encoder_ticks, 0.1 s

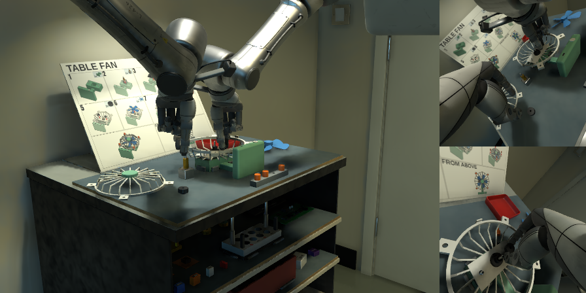R joints 79 21 -110 91 59 -86 155, 630 -63 63, 0 0 -100, 54 -84 0, 10, tips 15 31 134, 17 67 136, 7 47 80, -11 43 71. L joints 78 55 -125 125 2 -51 114, 520 146 113, 0 0 -100, -94 35 0, 17, tips 15 -27 134, 16 -74 136, 7 -47 80, -11 -43 71. Torso joints 834. Camera -245 675 346, 75 -62 -25, -64 -77 -2
2945,2288,800,3080,2717,1069,3815,10,15,31,134,17,67,136,7,47,80,-11,43,71,2940,2678,628,3468,2069,1467,3345,17,15,-27,134,16,-74,136,7,-47,80,-11,-43,71,834

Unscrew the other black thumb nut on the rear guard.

2946,2291,795,3086,2704,1078,3802,5,15,36,133,18,60,134,7,47,80,-11,43,70,2940,2678,628,3468,2069,1467,3345,17,14,-27,134,16,-74,136,7,-47,80,-11,-44,70,834
